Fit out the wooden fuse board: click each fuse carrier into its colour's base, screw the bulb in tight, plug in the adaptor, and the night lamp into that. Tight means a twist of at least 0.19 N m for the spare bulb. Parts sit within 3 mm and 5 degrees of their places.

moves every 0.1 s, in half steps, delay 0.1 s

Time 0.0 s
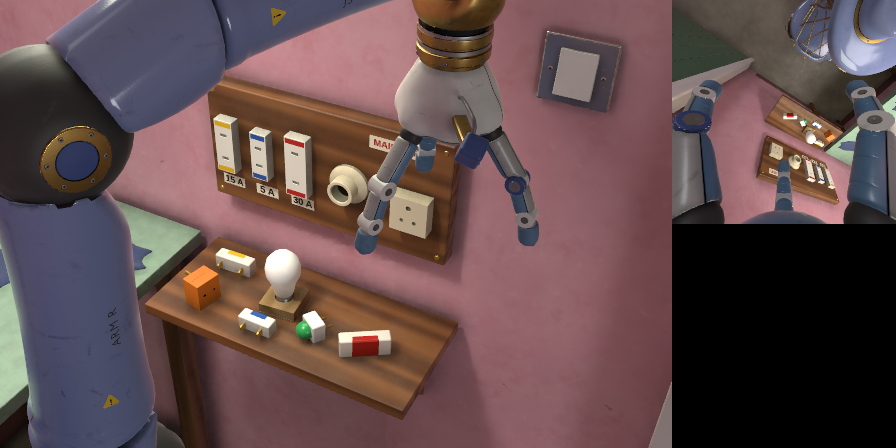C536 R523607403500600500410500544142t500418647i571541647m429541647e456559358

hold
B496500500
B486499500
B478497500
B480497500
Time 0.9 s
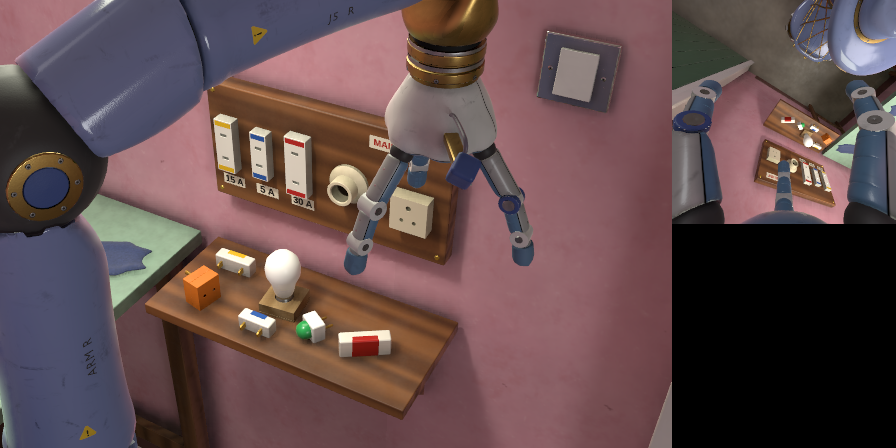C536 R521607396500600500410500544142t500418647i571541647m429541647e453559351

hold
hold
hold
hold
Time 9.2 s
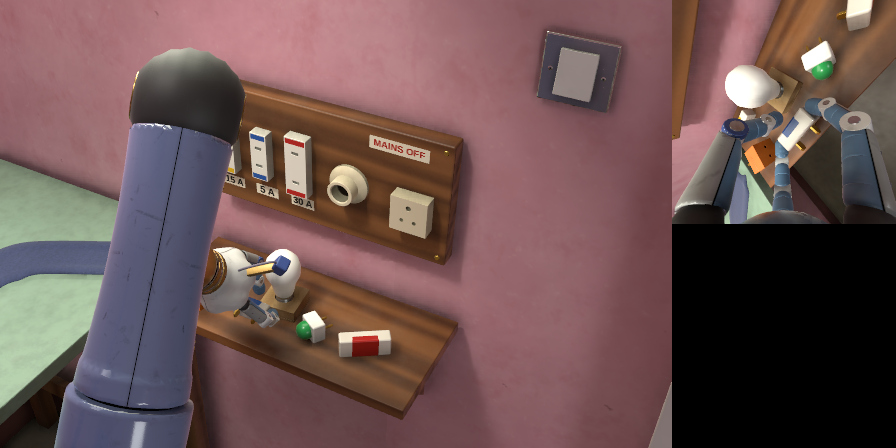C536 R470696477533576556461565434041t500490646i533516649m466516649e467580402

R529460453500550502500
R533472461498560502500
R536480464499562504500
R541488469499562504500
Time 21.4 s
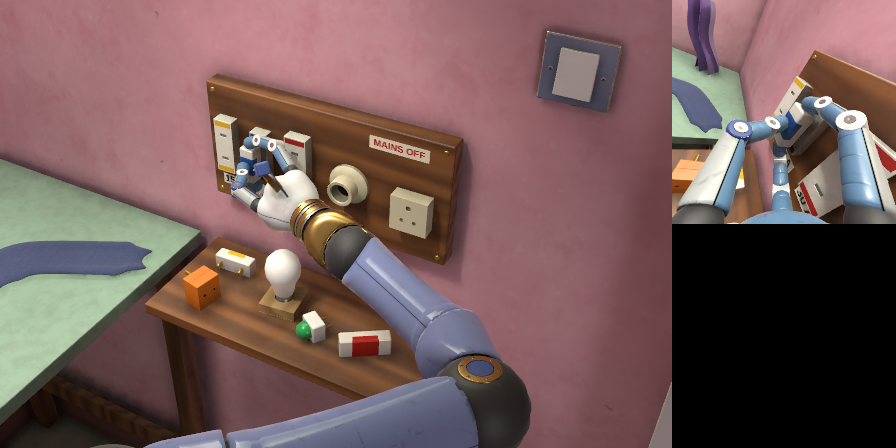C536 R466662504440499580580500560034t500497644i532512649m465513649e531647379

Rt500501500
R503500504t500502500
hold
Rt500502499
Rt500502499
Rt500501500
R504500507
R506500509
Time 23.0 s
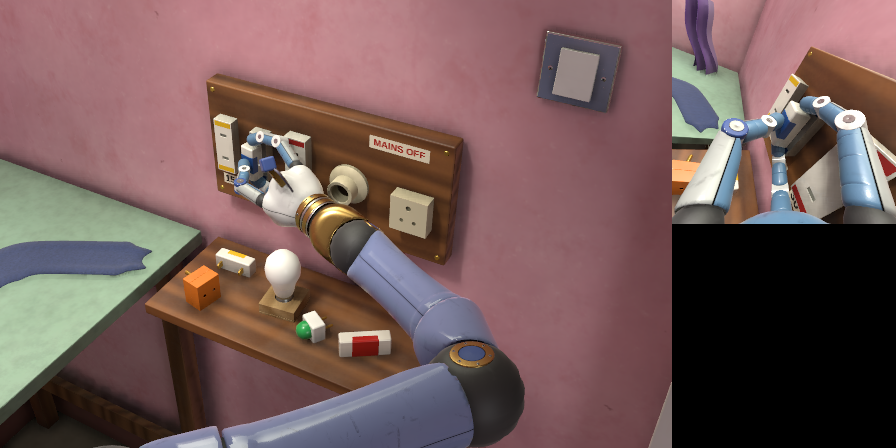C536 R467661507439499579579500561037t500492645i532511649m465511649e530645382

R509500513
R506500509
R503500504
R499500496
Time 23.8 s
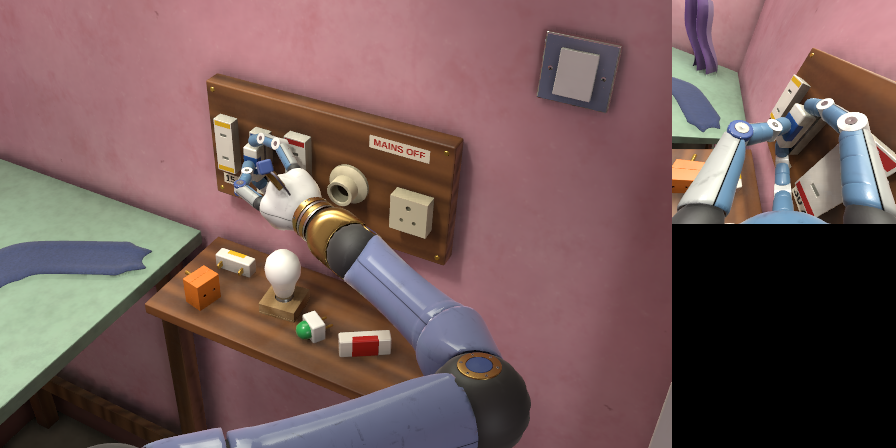C536 R466662505440499580580500560034t500500641i532516650m465517650e531647380

Rt500503497i488494497m514495497
Rt500502498
Rt500501499
hold
Rt500490507i510506500m490506500
Rt500483509i513509500m486509500
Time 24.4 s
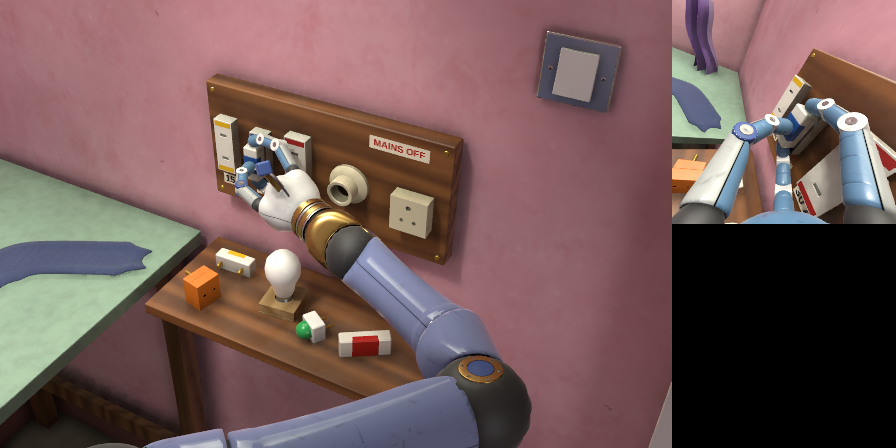C536 R466662505440499580580500560037t500502639i532517650m465518650e531647379

Rt500485506i512509499m488509499
R500500500498500500500t500499499i510507498m491507498
R500500500t500506497i507505497m495503497
Rt500509496i504502498m498501498
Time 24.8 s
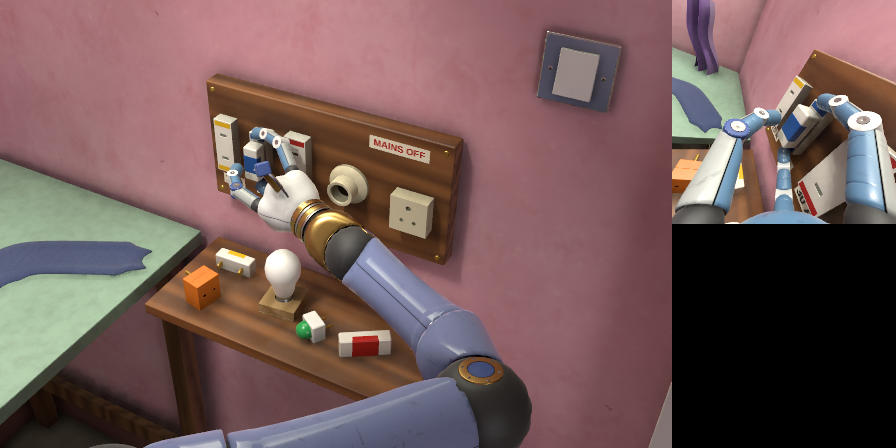C536 R466662504440499580580500560063t500488647i545526649m453527649e531647379

Rt500501500i502501498m500500498
Rt500500502
hold
Rt500500501
hold
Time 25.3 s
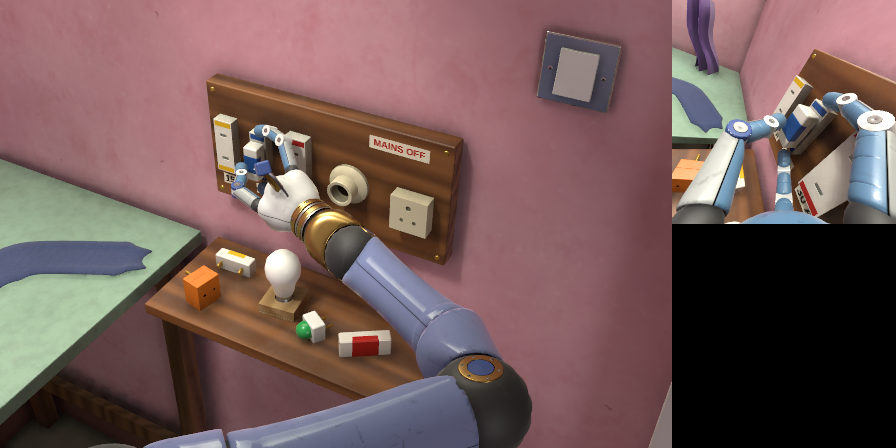C536 R466662504440500580580501560063t500494646i549528647m451528647e531647379

hold
R491500486500498500500
R482502471500494498500
R474508462501490485500
R470514463504488471500
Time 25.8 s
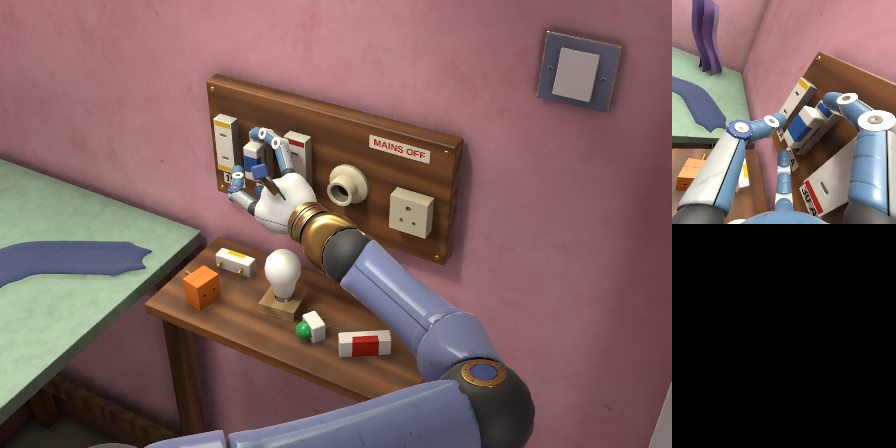C536 R464662501438500579579500562063t500494646i549528647m451528647e532647377

R476514472509488455500
R482510481511488445500
R485508487513488442500
R485506489515486442500
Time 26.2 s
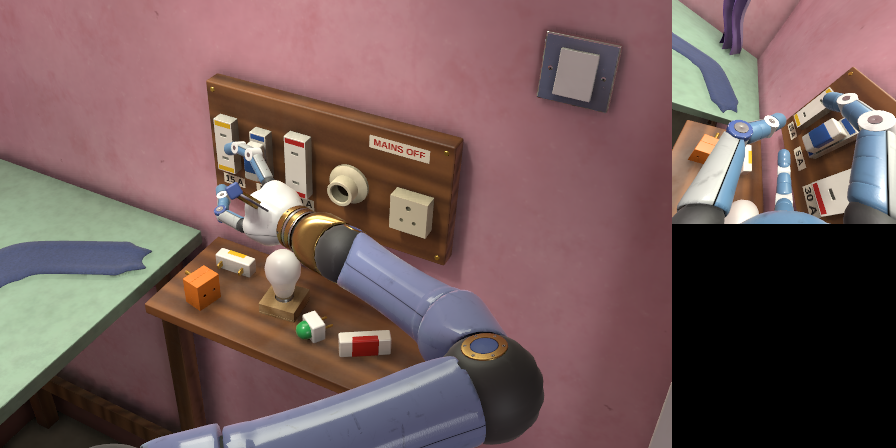C536 R459665495435515574570474567063t500494646i549528647m451528647e532635376

R488508492515486442500
R489508494515486442500
R491506496515486442500
R491508496515484442500
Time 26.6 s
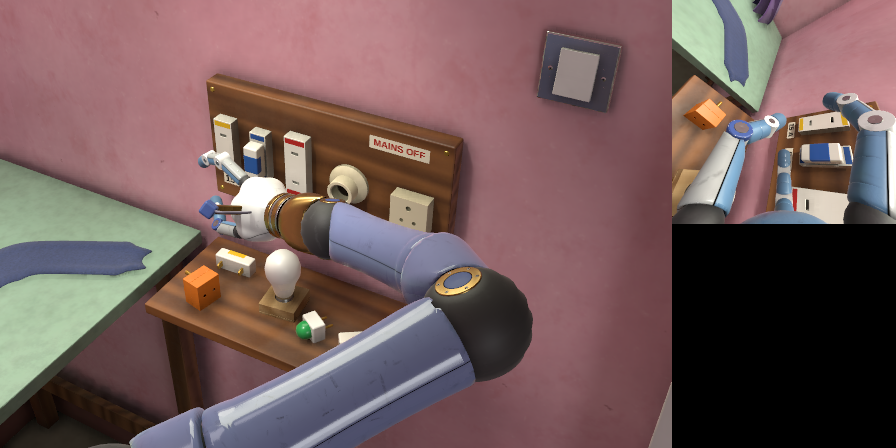C536 R457668493438534571545442567063t500494646i549528647m451528647e527618379

R491508496515482444500
R491508496517482443500
R491508498517480443500
R492510500515480444500
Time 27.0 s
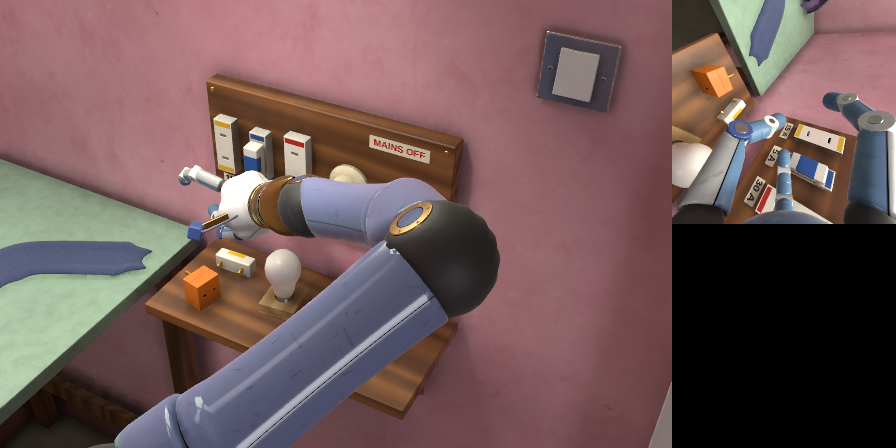C536 R456671492447549569508422562063t500494646i549528647m451528647e518603382

R492512500513478446500
R492510502513476446500
R492512502513474446500
R493512504513472446500
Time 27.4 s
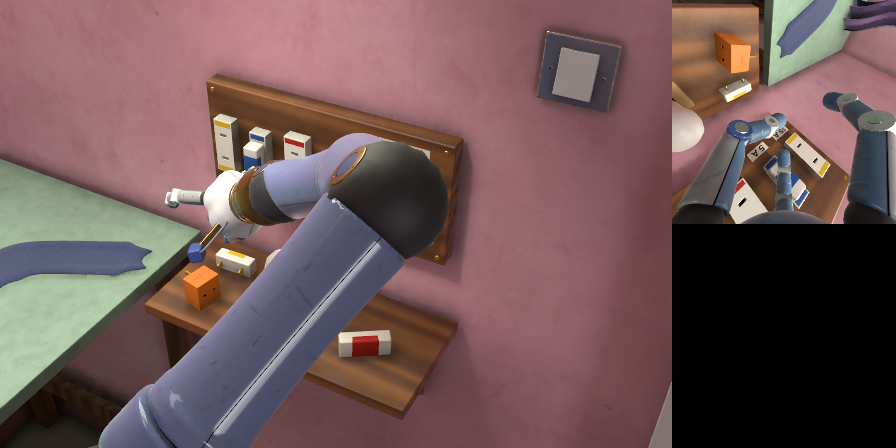C536 R455673492458561567466421551063t500494646i549528647m451528647e507591386

R495514505514472448500
R495514505512470449500
R495514507510468449500
R496514509510466451500
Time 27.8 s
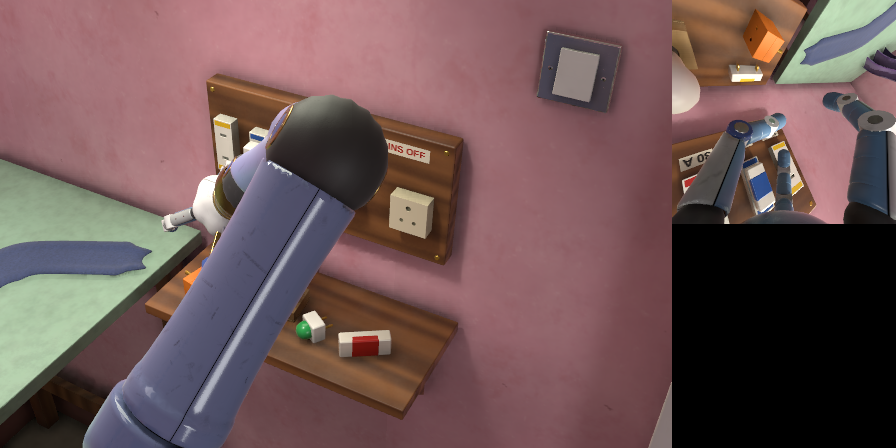C536 R455676494468568566429437532063t500494646i549528647m451528647e495584390

R498516513510464451500
R498518513508464451500
R499518515505462454500
R499518515503460454500
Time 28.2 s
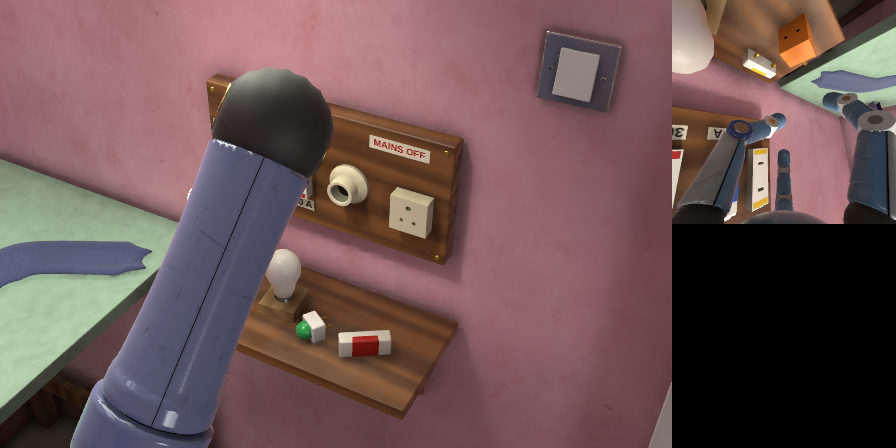C536 R454680496476573564406465505063t500494646i549528647m451528647e484581395

R501520516501460455500
R501518516501460453500
R502518518501462453500
R502518518499462453500
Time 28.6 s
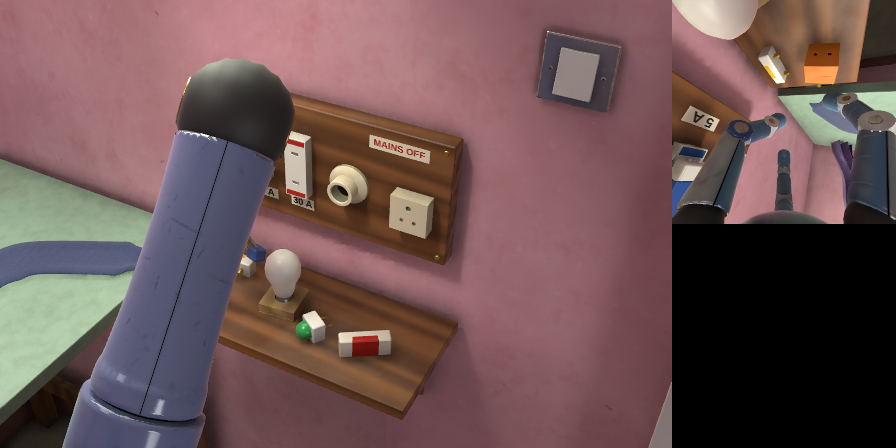C536 R455684500483579558403497476063t500494646i549528647m451528647e477582401

R502518518495462454500e444506528
R502516518494464452500e442508528
R502518518494464450500e442512528
R504520520492466451500
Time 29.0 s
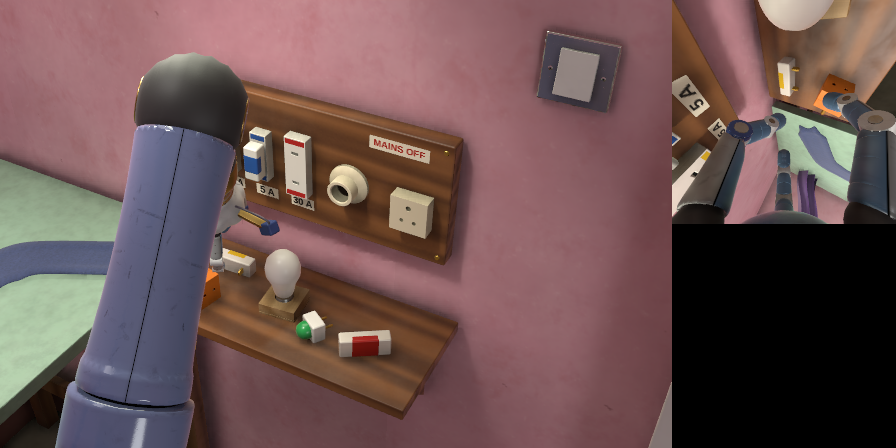C536 R455687504495585553418527449063t500494646i549528647m451528647e467584407

R505522524492470453500
R503524526493474455500
R505528525494480460500
R507532525498486468500
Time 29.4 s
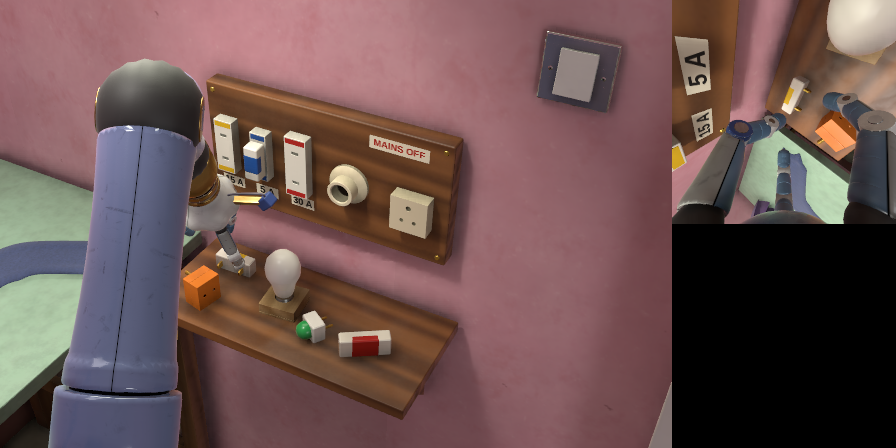C536 R456692509513586549446547431063t500494646i549528647m451528647e456588413

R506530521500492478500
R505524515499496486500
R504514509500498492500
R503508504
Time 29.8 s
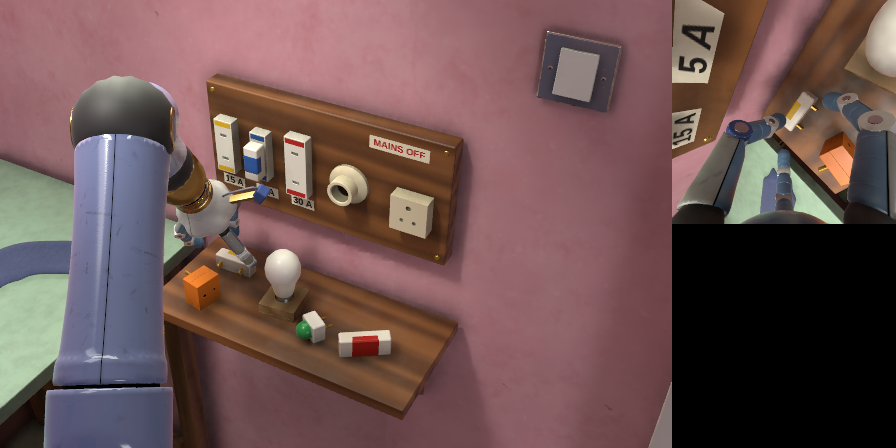C536 R458698513524584549461554426063t500494646i549528647m451528647e449595418

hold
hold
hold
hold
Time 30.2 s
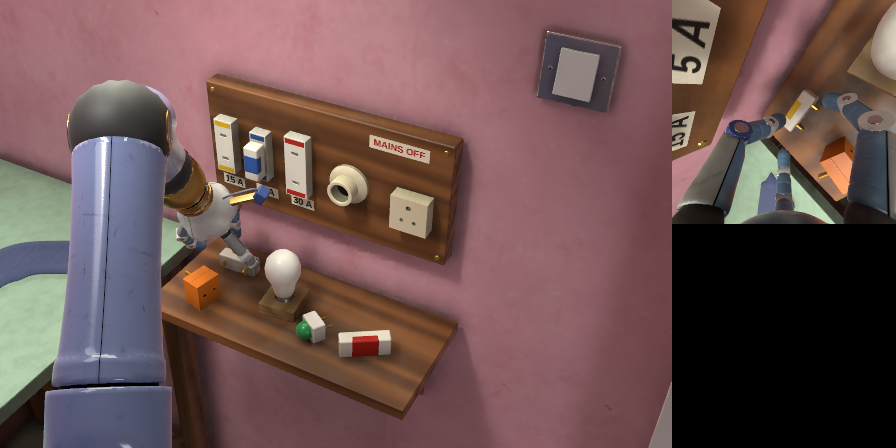C536 R458699514525584549462555426063t500494646i549528647m451528647e448596419

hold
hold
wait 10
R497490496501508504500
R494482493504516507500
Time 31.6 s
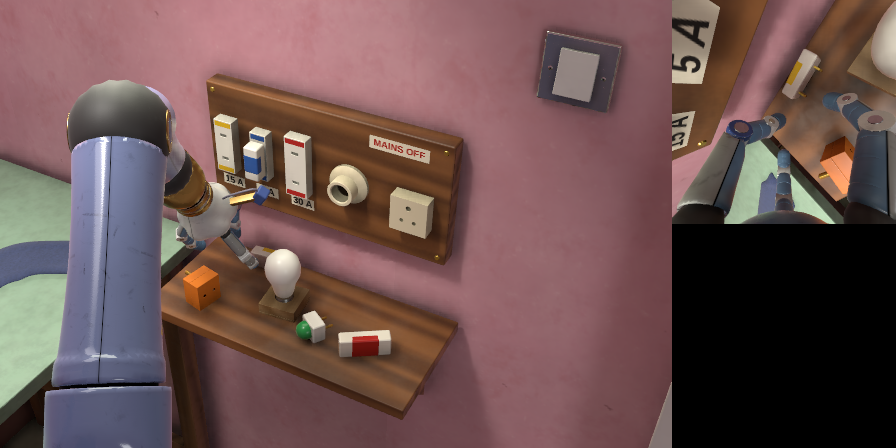C536 R458699514525583549462555426063t500494646i549528647m451528647e448596419

R493480487507526513500
R496482482508538519500
R500484478511546522500
R499486476513550524500
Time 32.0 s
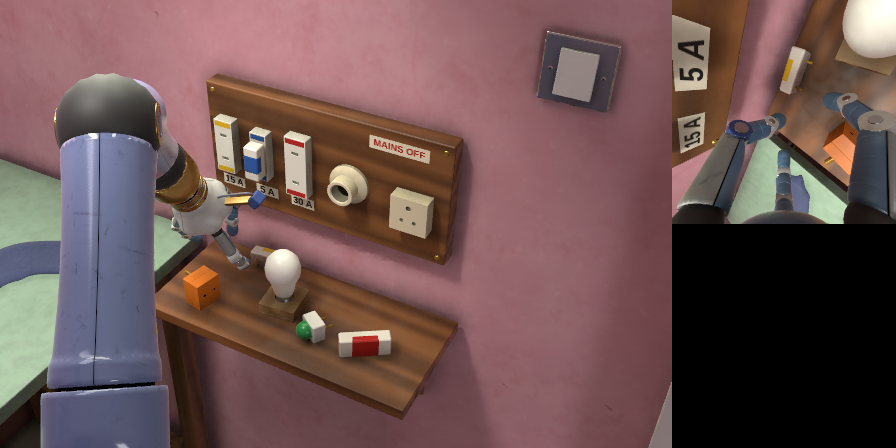C536 R457695511526584548444554437063t500494646i549528647m451528647e446593417

R501488475511554526500
R503488477512554528500
R503490475511554526500
R503492477511554526500
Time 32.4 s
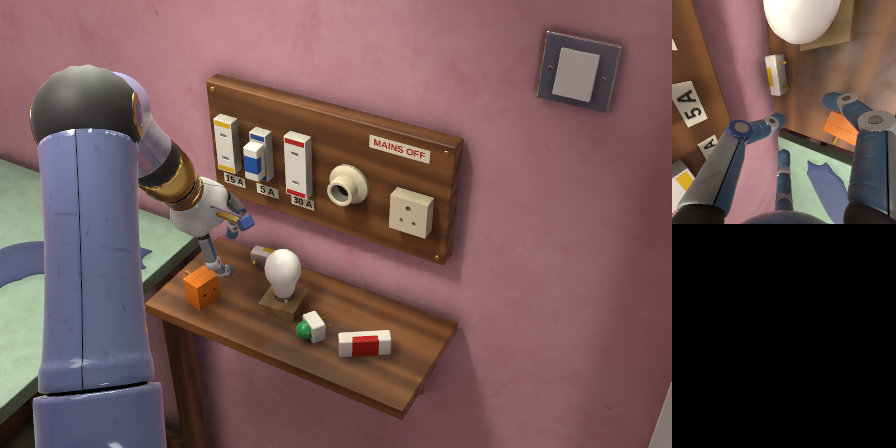C536 R458693507528584546419546465063t500494646i549528647m451528647e443589413

R504494479511554526500
R508494480511554526500
R508496480513554526500
R509498484513554526500
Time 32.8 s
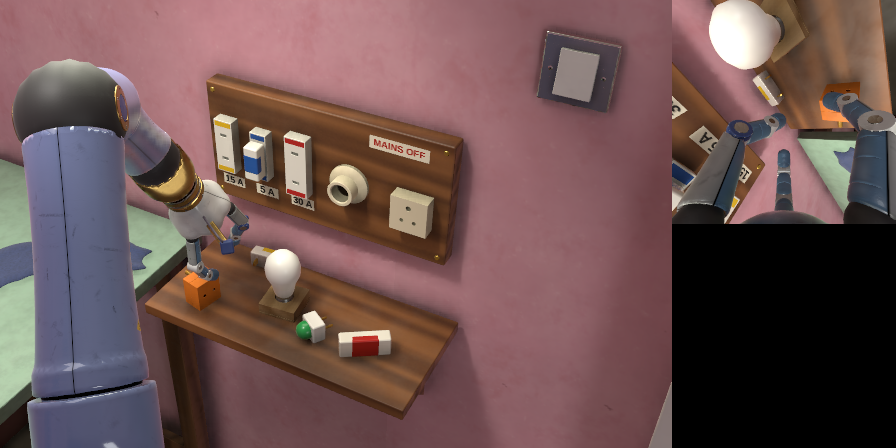C536 R459691502529586542405530504063t500494646i549528647m451528647e440587411

R510500488511552526500
R510502490512552528500
R513504493512554528500
R514506497513554526500
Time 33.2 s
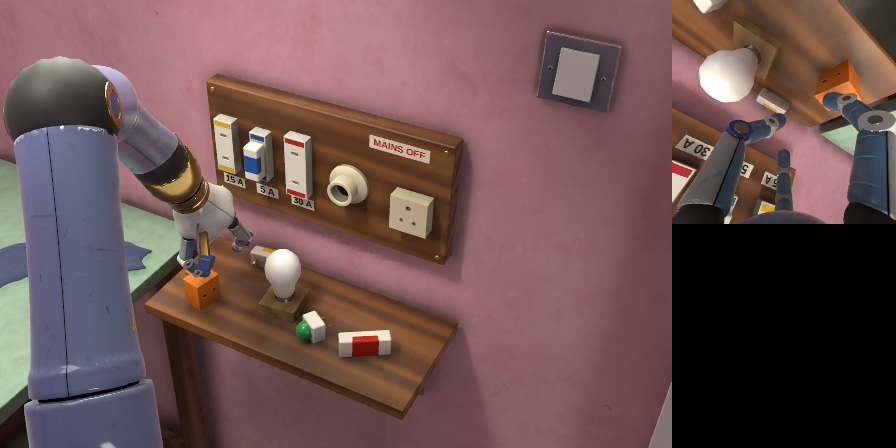C536 R461692497527588539412506548063t500494646i549528647m451528647e440585409

R515508501513552526500
R513510503511552526500
R516510507511554526500
R514510509513554526500
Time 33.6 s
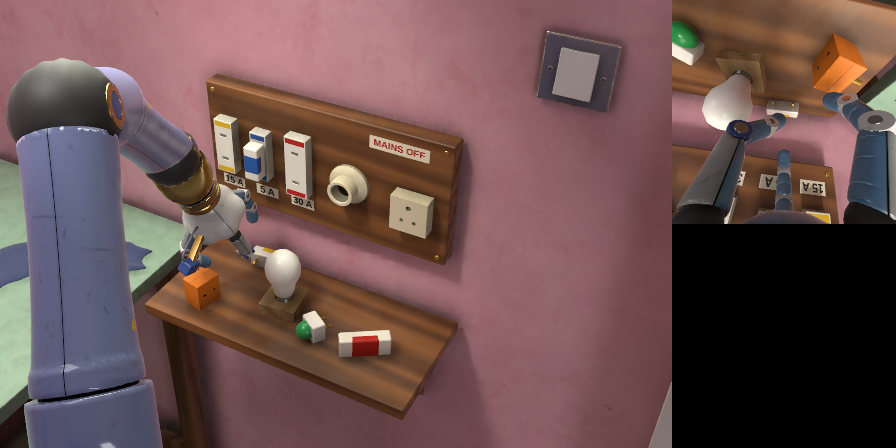C536 R464694497525589537438485577063t500494646i549528647m451528647e440587411

R513512512514552528500
R515514513514552528500e501516514
R516514517513552526500e499518515
R512514518513552526500
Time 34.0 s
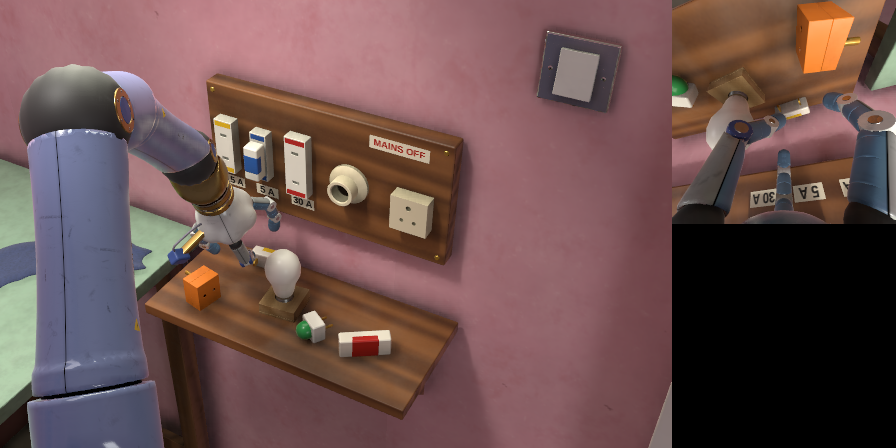C536 R467697499522590536477468592063t500494646i549528647m451528647e441590413

R514516518513550526500
R514516518511544522500
R510516518510536518500
R508514519507530515500
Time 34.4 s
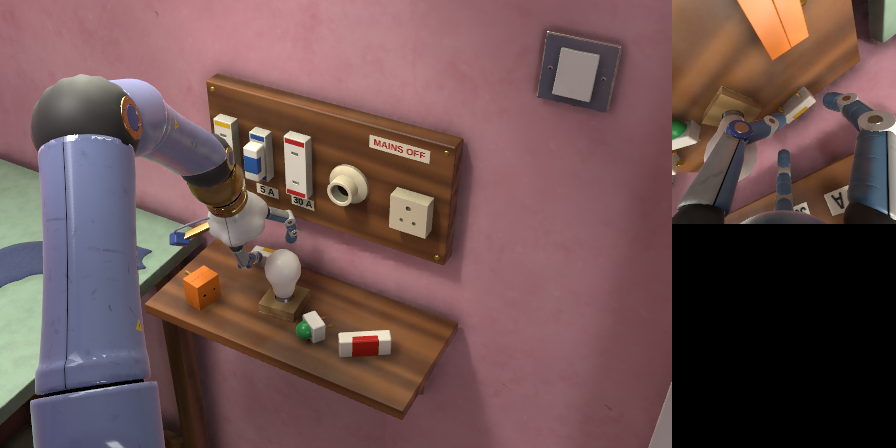C536 R469700503519591537518460590063t500494646i549528647m451528647e442594417

R506514517506520511500
R503514514504512507500
R500508510503506504500
hold
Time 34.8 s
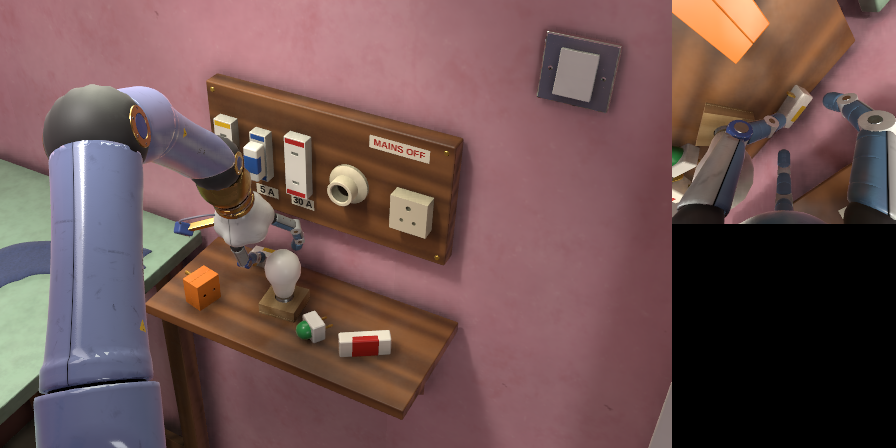C536 R469703506517591538536459584063t500494646i549528647m451528647e443598420

R500500502
R500500500500500500500
R500500500
hold
Rt500508494
Rt500523482
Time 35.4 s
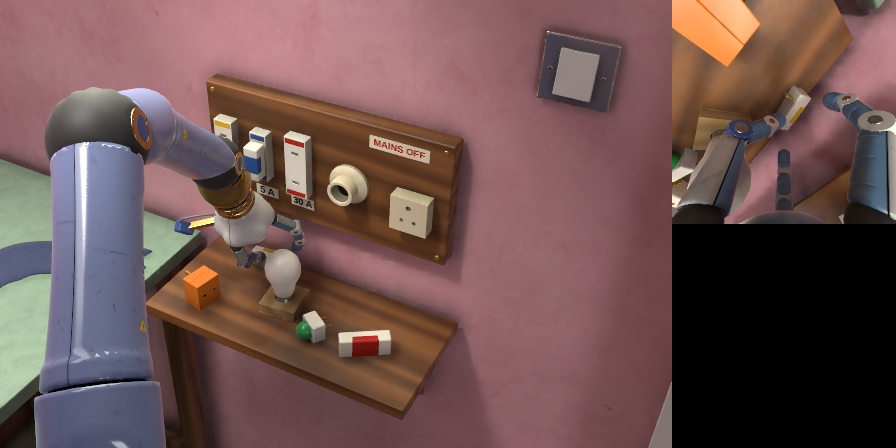C536 R469704507517591538537458583063t500494646i549528647m451528647e443598420

Rt500524480
Rt500517483
hold
hold
